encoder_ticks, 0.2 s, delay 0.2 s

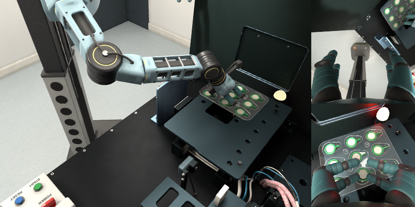R joints 40 53 -48 77 -108 45 -103, 623 -333 169, 56 26 -79, 42 -91 -1, 12, tips 19 -14 109, 19 15 109, -19 15 109, -19 -15 109. L joints 102 1 -79 71 -82 104 -17, 453 -64 443, 0 0 -100, 0 -100 0, 112, tips 19 66 131, 19 -66 131, -19 -66 131, -19 66 131. Torso joints 834. Camera 329 -1003 786, 2 72 -70, 100 -3 -1
2504,2655,1497,2928,823,2561,870,12,19,-14,109,19,15,109,-19,15,109,-19,-15,109,3211,2054,1150,2861,1118,3235,1856,112,19,66,131,19,-66,131,-19,-66,131,-19,66,131,834

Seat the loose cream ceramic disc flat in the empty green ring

2490,2631,1488,2893,818,2529,852,5,19,-10,109,19,10,109,-19,10,109,-19,-10,109,3211,2054,1150,2861,1118,3235,1856,112,19,66,131,19,-66,131,-19,-66,131,-19,66,131,834
